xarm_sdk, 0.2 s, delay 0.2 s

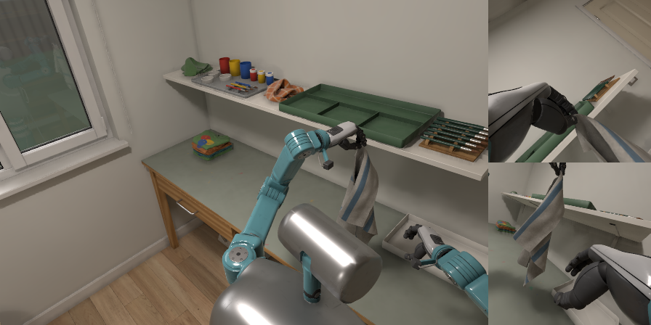R 503 -50 1097, 16 53 -83, 80 42 42, 47, tips 15 17 124, 21 78 125, 4 80 125. L 541 164 1352, 68 -19 -71, -68 19 -71, 0, tips 15 -46 122, 22 -57 126, 5 -47 121. Base. Camera -295 -289 1875, 54 66 -52, 73 -67 -9
right.set_servo_cartesian([502.6, -50.0, 1096.6, 153.2, -21.1, 127.7])
right.set_gripper_position(416)
right.move_thumb(15.2, 17.0, 124.3)
right.move_index(21.0, 78.1, 125.4)
right.move_middle(4.3, 79.9, 125.2)
left.set_servo_cartesian([541.2, 163.7, 1351.6, -135.1, 0.0, -105.5])
left.set_gripper_position(0)
left.move_thumb(15.3, -46.0, 121.9)
left.move_index(22.1, -57.5, 126.3)
left.move_middle(5.2, -46.9, 120.9)
base.move(0.0, 0.0, 0.0)

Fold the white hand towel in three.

right.set_servo_cartesian([501.2, -26.0, 1100.3, 162.0, -36.0, 124.7])
right.set_gripper_position(410)
right.move_thumb(15.2, 16.7, 124.4)
right.move_index(21.1, 77.6, 125.4)
right.move_middle(4.4, 77.1, 125.2)
left.set_servo_cartesian([541.1, 163.8, 1351.8, -135.1, 0.0, -105.6])
left.move_thumb(20.5, -77.8, 102.3)
left.move_index(18.8, -27.1, 110.3)
left.move_middle(4.7, -42.9, 118.3)
base.move(0.0, 0.2, 0.0)
